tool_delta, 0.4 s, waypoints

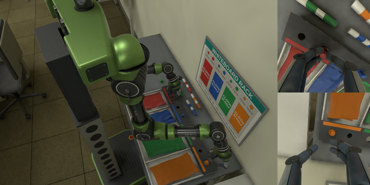R 354 1110 393, 0 100 0, -53 0 85, 29, tips 0 -24 146, 12 23 147, -12 23 146. L 177 1163 884, 0 100 0, 71 0 -70, 4, tips 0 13 145, 12 -9 146, -12 -8 147. Base. Camera 1227, -4 78 62, 100 6 0

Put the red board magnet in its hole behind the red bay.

R500500500500500500499i500500501m500500501 L501500503500500500496t500492497i500506497m500508496 B500500500
